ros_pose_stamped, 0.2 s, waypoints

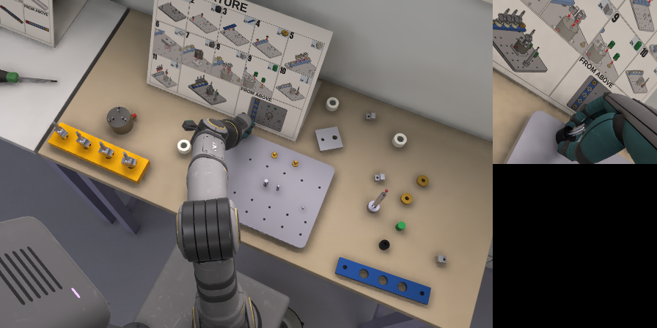R 469 175 32, 2 1 -100, 97 -26 2, 12, tips 13 26 104, 18 53 105, 4 49 105. Base. Camera 9 -63 1126, 34 16 -93, 44 -90 1
pose: {position: {x: 0.4691, y: 0.1748, z: 0.0320}, orientation: {x: 0.792, y: 0.610, z: 0.011, w: 0.001}}
gripper: {position: 0.0122}
thumb: {thumb_x: 0.0129, thumb_y: 0.0262, thumb_z: 0.1041}
index: {index_x: 0.0184, index_y: 0.0532, index_z: 0.1054}
middle: {middle_x: 0.0038, middle_y: 0.0488, middle_z: 0.1050}
base: {forward: 0.0000, left: 0.0000, turn_left: 0.000}

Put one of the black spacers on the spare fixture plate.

pose: {position: {x: 0.4693, y: 0.1748, z: 0.0324}, orientation: {x: 0.792, y: 0.610, z: 0.011, w: 0.001}}
gripper: {position: 0.0000}
thumb: {thumb_x: 0.0139, thumb_y: 0.0302, thumb_z: 0.1026}
index: {index_x: 0.0180, index_y: 0.0482, index_z: 0.1039}
middle: {middle_x: 0.0039, middle_y: 0.0471, middle_z: 0.1041}
base: {forward: 0.0001, left: -0.0002, turn_left: 0.000}
